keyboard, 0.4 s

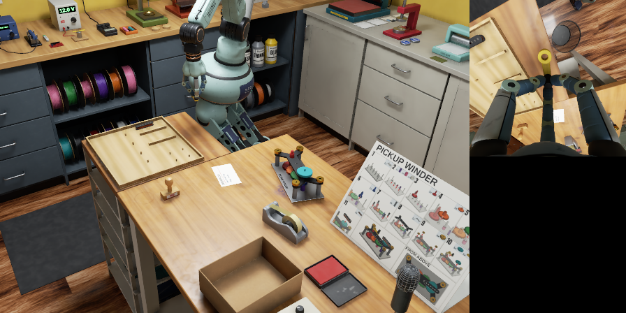R -151 859 1721, 2 100 0, 95 -2 -32, 10, tips 0 -13 145, 12 6 146, -11 7 146. Base. Camera 1824, 0 56 83, 100 -1 0

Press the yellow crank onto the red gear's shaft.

> x10 B 121 26 0.0
